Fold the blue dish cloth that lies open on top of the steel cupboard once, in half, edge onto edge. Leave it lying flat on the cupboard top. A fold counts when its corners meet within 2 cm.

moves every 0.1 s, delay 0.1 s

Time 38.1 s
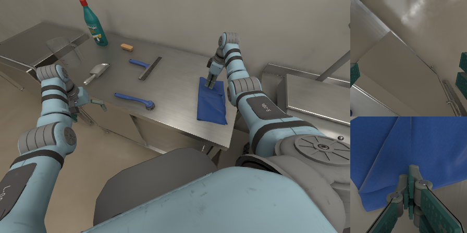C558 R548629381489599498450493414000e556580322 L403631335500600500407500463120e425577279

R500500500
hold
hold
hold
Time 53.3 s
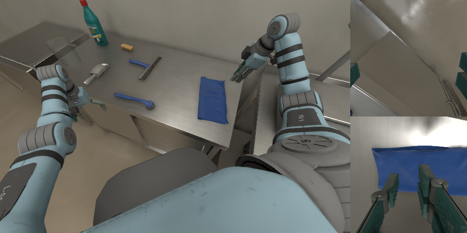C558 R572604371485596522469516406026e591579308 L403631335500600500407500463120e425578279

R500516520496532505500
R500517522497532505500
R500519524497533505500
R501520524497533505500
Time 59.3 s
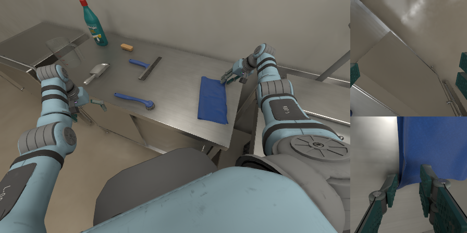C558 R574632393469590530407465510030e577578318 L403631335500600500407500463120e425577279

hold
R500498499
R504488496
R507478492499500499500
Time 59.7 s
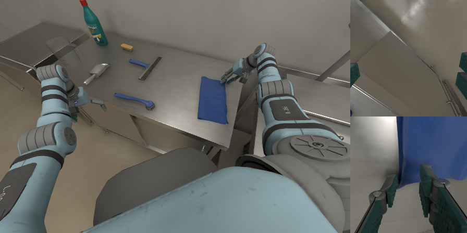C558 R575631393469590530407465510030e577578317 L403631335500600500407500463120e425577279

R507471484498500499500
R506468479498500499500
R504479484
R501493493499499500500
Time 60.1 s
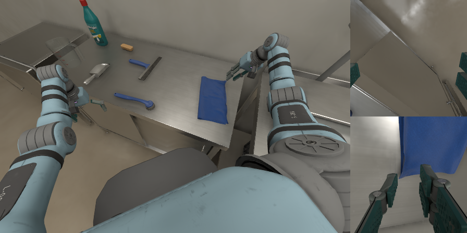C558 R578619387472591529406467511030e585580312 L403631335500600500407500463120e425577279

hold
hold
hold
hold
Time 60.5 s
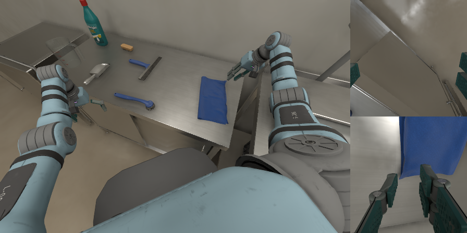C558 R578619385471592528406467511030e587579311 L403631335500600500407500463120e425577279

R502506506498504495500
R505513512496508489500
R505516515495509487500
R505515515496509486500
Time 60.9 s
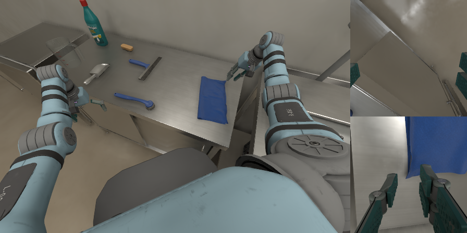C558 R579623390484595525404479521030e578578317 L403631335500600500407500463120e425578279

R505515515496510485500
R505514513496510486500
R503512507498505491500
R501510502500501496500
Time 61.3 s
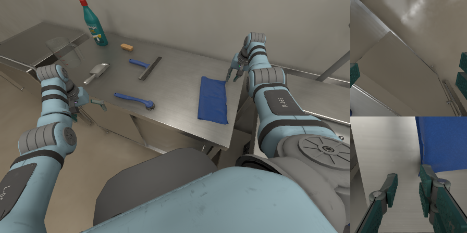C558 R581629394502598520405496532030e569571323 L403631335500600500407500463120e425578279

R502509501
R504507500
R504506500
R503506500
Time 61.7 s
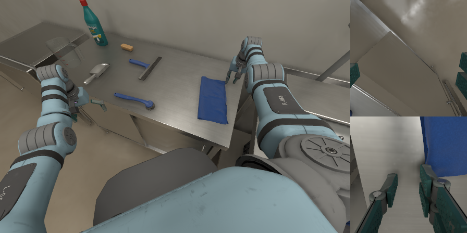C558 R582633395504598520405497532030e566568325 L403631335500600500407500463120e425578279

R501504500
R500502499
R500501499
R500500500
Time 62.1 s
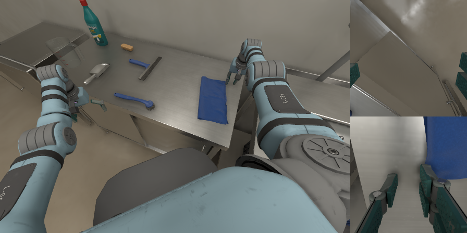C558 R583635394505598521405498532030e566567325 L403631335500600500407500463120e425577279

R501494501e501502499
R501489500
R500492499
hold
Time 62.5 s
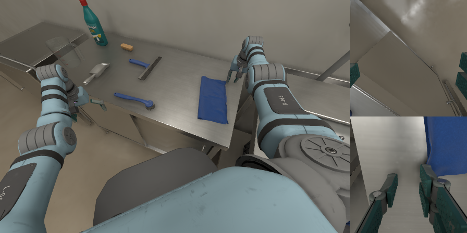C558 R583631395505598521405498532030e567569324 L403631335500600500407500463120e425577279

hold
hold
hold
R500499500
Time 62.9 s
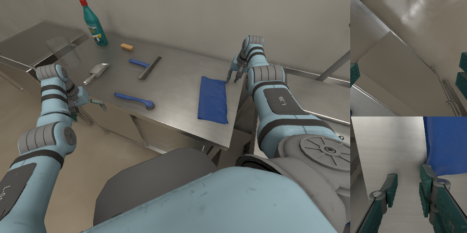C558 R583631395505598521405498532030e567569324 L403631335500600500407500463120e425577279

R500495499500498500500
R499489496501494500500
R498484492501487500500
R497482488500477498500
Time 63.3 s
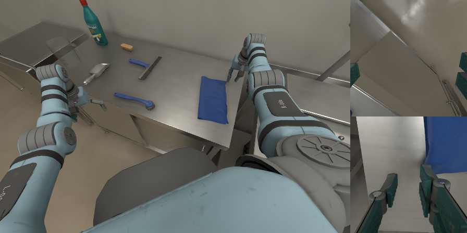C558 R582628394503598522403498526030e569573322 L403631335500600500407500463120e425577279

R495481484499471497500
R494480480499468497500
R492479476499468497500
R491478473500469497500
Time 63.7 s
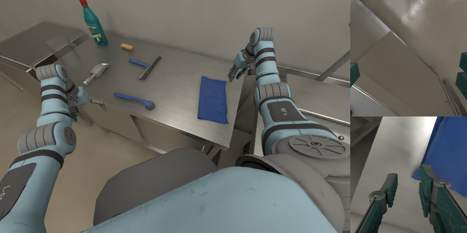C558 R580619386499597523401503483030e577580317 L403631335500600500407500463120e425577279

R490478471500468497500 L500500500
R490479470500468497500
R490481471500469498500
R490483472500468498500
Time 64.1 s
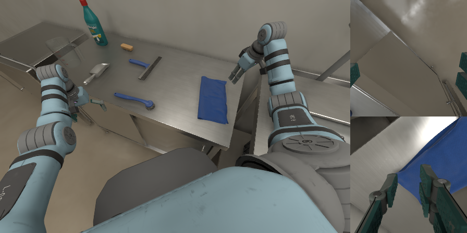C558 R575609372493597523424510436030e590582308 L403631335500600500407500463120e425577279

R492485475500468497500
R493487477501468497500
R493488480501468497500
R494490483500468497500
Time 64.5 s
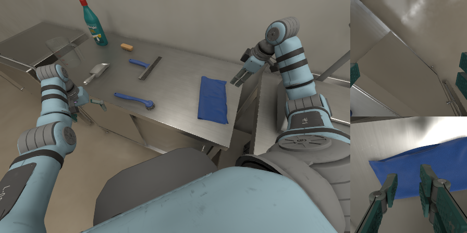C558 R571603363489597522462516409030e598578303 L403631335500600500407500463120e425577279

R496493487500476498500
R498497494500489499500
hold
hold
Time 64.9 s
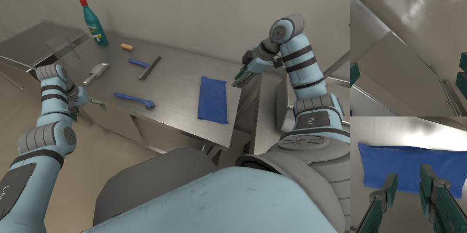C558 R570601359487597519483517403030e600576302 L403631335500600500407500463120e425577279

hold
hold
hold
hold
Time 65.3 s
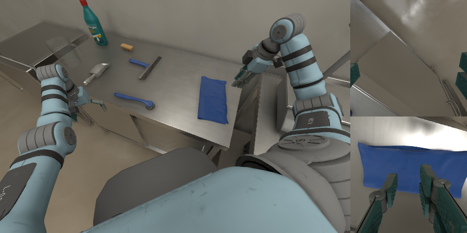C558 R570601359486597519483517403030e600576302 L403631335500600500407500463120e425577279

hold
hold
hold
hold
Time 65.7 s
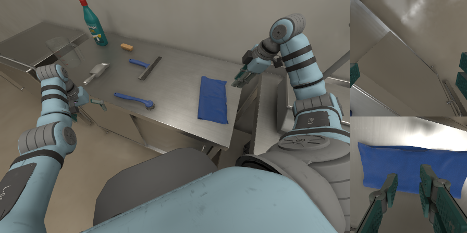C558 R570601359486597519483517403030e600576302 L403631335500600500407500463120e425577279

hold
hold
hold
hold
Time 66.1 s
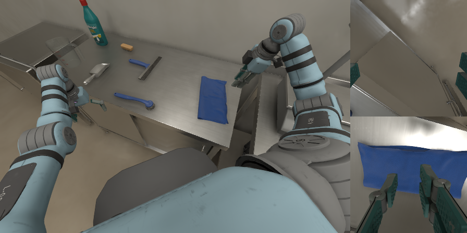C558 R570601359486597519483517403030e600576302 L403631335500600500407500463120e425577279

hold
hold
hold
hold
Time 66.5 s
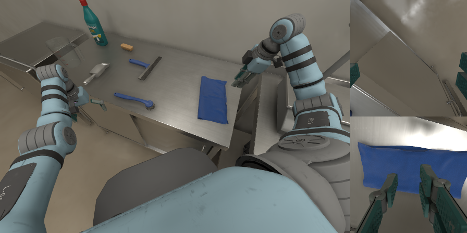C558 R570601359486597519483517403030e600576302 L403631335500600500407500463120e425577279

done
